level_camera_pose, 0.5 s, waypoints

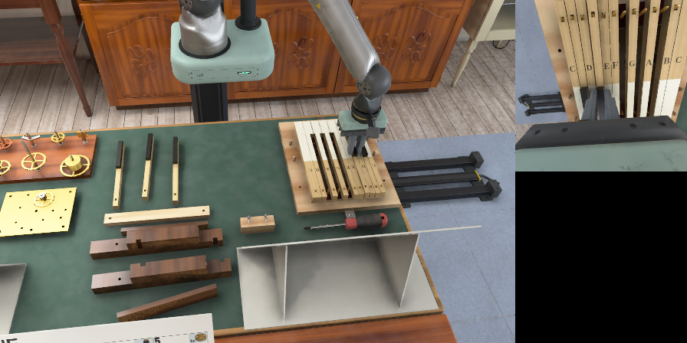R 277 830 785, 0 100 0, -99 0 -12, 11. Base. Camera 891, 2 76 65, 100 -2 0
R569708446500600500401500488011 B500500500

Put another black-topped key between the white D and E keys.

R569709446500600500401500488000
